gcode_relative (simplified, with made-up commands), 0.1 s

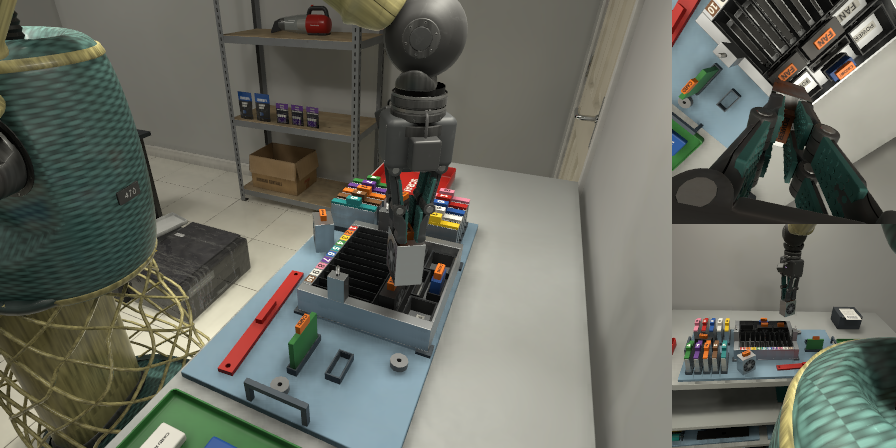R 754 -119 1090, 0 -1 -100, 94 35 0, 12. Base. Camera 784 -605 1372, -22 83 -51, 97 25 -1

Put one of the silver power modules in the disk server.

G91 G1 X6.0 Y2.9 Z-0.6 A-0.1 B-0.2 C-4.5 S0.0
